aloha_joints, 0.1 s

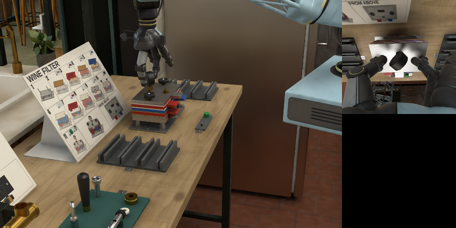R joints -37 64 -64 94 63 65 32, 780 -24 162, 1 0 -100, 23 -97 0, 64, tips 0 -44 175, 30 124 158, 0 43 178, -30 125 157. Torso joints 630. Camera -209 1205 684, 54 -74 -39, -81 -58 -2
[-0.649, 1.110, -1.116, 1.638, 1.100, 1.133, 0.562, 0.42, 0.000, -0.044, 0.175, 0.030, 0.124, 0.158, 0.000, 0.043, 0.178, -0.030, 0.125, 0.157, 0.630]

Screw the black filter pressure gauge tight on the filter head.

[-0.625, 1.072, -1.061, 1.635, 1.046, 1.097, 0.194, 0.42, 0.000, -0.045, 0.175, 0.030, 0.126, 0.156, 0.000, 0.043, 0.178, -0.030, 0.125, 0.157, 0.631]
